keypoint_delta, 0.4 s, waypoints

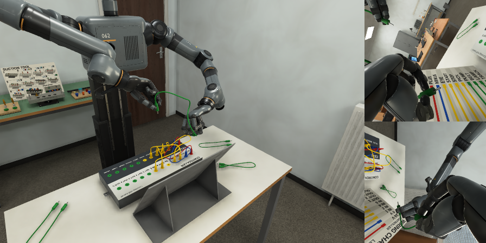R -96 326 747, 69 67 -27, 36 0 93, 5, tips 17 34 124, 24 56 125, 6 56 125, -13 42 57. L 55 471 770, 1 85 -52, 80 31 51, 0, tips 18 -33 107, 25 -56 109, 6 -44 66, -13 -42 58. Base. Camera 763, 1 46 89, 100 -2 0

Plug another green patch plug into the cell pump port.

R500471505502500504499500495t501510497i500496499m500493497r500499501 L445555494532475473536483481t501496498i500504498m500500500r500501501 B500500500
